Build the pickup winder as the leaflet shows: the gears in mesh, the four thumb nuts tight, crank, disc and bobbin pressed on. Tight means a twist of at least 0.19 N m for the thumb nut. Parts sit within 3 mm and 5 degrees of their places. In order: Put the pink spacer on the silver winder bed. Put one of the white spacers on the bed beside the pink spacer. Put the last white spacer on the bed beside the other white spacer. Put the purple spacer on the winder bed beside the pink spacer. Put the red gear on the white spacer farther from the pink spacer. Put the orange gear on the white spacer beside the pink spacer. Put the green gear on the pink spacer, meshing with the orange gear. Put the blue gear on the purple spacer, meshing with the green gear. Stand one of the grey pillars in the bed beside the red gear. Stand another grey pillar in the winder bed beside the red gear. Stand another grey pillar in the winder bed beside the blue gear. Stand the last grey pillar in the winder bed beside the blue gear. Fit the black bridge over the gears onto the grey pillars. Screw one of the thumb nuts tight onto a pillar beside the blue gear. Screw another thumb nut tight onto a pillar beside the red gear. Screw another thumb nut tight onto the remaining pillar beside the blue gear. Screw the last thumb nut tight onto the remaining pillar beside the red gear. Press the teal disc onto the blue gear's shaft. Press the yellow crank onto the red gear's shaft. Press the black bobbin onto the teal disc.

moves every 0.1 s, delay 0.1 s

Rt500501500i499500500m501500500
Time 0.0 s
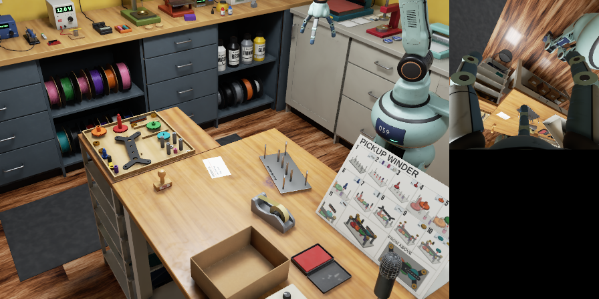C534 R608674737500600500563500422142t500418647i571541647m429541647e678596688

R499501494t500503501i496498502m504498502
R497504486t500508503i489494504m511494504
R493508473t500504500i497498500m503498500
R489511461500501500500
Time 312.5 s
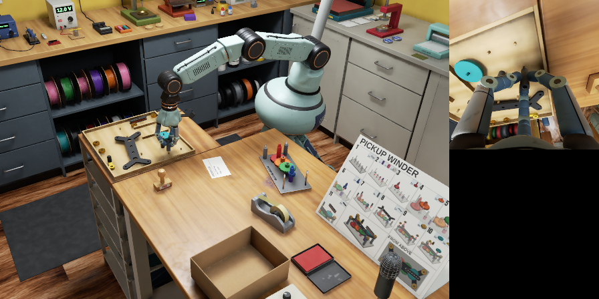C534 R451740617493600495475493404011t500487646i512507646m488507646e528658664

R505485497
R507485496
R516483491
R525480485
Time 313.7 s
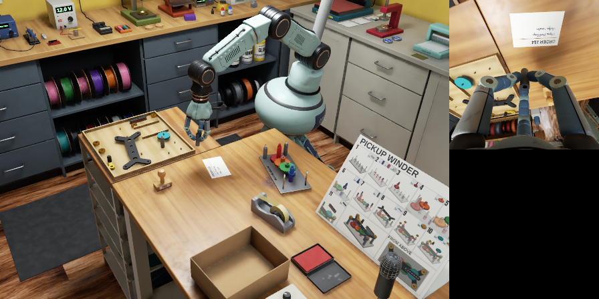C534 R483723600493600494478493403011t500487646i512507646m488507646e551633656

R545499476501497500500
R545499477501497499500
R544498477500497499500
R544497477500497500500
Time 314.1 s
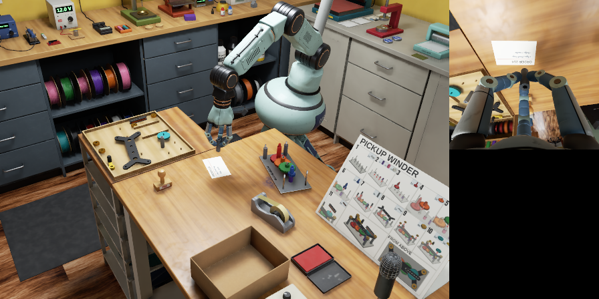C534 R503723590493600495483493402011t500487646i512506646m488507646e562628652

R543497477500497500500
R544499477500497499500
R544499477500497499500
R543498477500497499500
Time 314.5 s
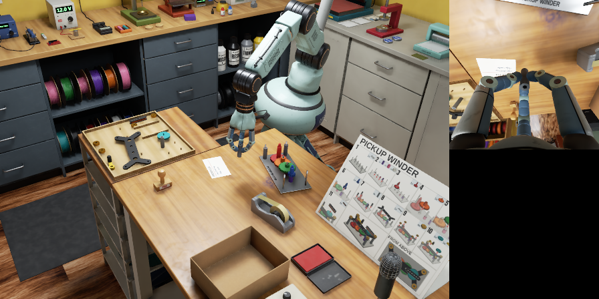C534 R522722580493600494487493401011t500487646i512506646m488507646e573626649

R543499477500497500500
R543499476500496500500
R543498476500496499500
R542498477500497499500
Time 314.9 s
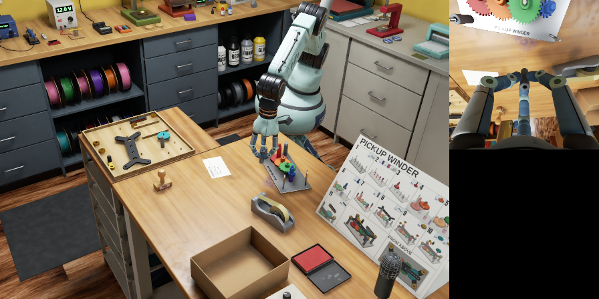C534 R543721569494600494493494400011t500487646i512506646m488507646e584627644

R531501483
R519505490i490496495m509496495
R513507493
R511507494
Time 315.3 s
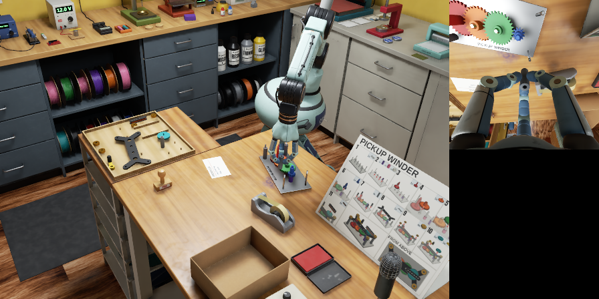C534 R555722563494600494495494400011t500487646i512507646m488507646e588629642

R507505497
R503503499499500500500
R500501500
hold
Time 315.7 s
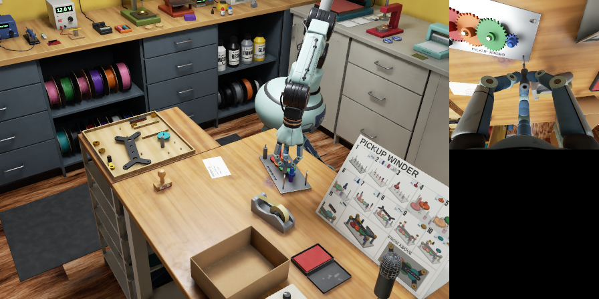C534 R558724561494600494495493400010t500487646i512507646m488506646e590630641

hold
R500501500
hold
hold
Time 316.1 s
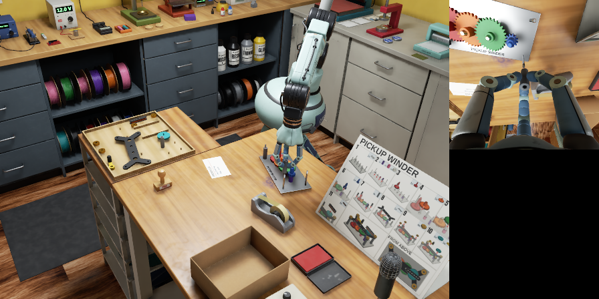C534 R558724561494600494495493400010t500487646i512507646m488506646e589630641

hold
R500500500501500500500
R500501500502500499500
R500503499502500498500
R500504500503500498500
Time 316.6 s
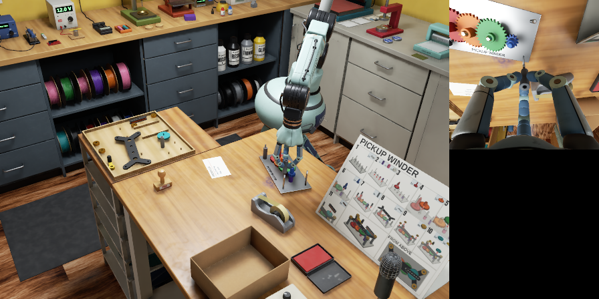C534 R558725561496600496495495400010t500487646i512507646m488506646e589631640

R500504500503500498500
R500504500503500497500
hold
hold
